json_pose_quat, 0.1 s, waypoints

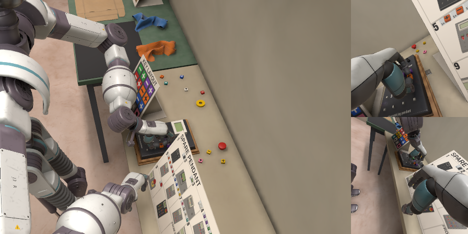R 310 -293 877, 4 5 -100, 58 81 6, 70, tips 21 13 153, 30 103 155, 6 104 155. L 469 -41 833, 18 2 -98, -98 -10 -19, 4, tips 24 -40 133, 28 -72 136, 9 -56 79. Base. Camera 275 -1005 2094, 17 65 -74, 97 -24 1
{"right": {"position": [0.310, -0.293, 0.877], "rotation": [0.010, 0.304, 0.952, 0.029], "gripper": 0.070, "thumb": [0.021, 0.013, 0.153], "index": [0.030, 0.103, 0.155], "middle": [0.006, 0.104, 0.155]}, "left": {"position": [0.469, -0.041, 0.833], "rotation": [0.071, -0.740, 0.666, -0.061], "gripper": 0.004, "thumb": [0.024, -0.040, 0.133], "index": [0.028, -0.072, 0.136], "middle": [0.009, -0.056, 0.079]}, "base": [0.000, 0.000, 0.000]}

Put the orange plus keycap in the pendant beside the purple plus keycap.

{"right": {"position": [0.310, -0.294, 0.877], "rotation": [0.006, 0.304, 0.952, 0.030]}, "left": {"position": [0.472, -0.040, 0.828], "gripper": 0.000, "thumb": [0.025, -0.049, 0.129], "index": [0.029, -0.063, 0.131]}}
